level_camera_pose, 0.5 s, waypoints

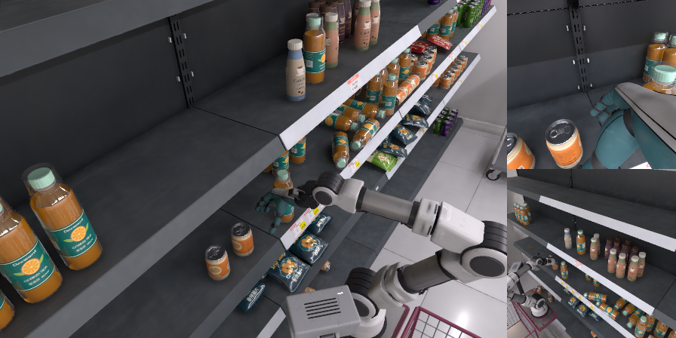R -30 783 787, -58 78 -21, -34 0 94, 86, tips 15 -4 125, 21 97 126, 4 97 126, -13 97 122. Camera 916, -5 60 80, 100 9 0
R492696447442578479466500594086t500500500i500500500m500500500r500500500

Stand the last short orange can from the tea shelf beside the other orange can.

R502689444442579479466500594086t500499500
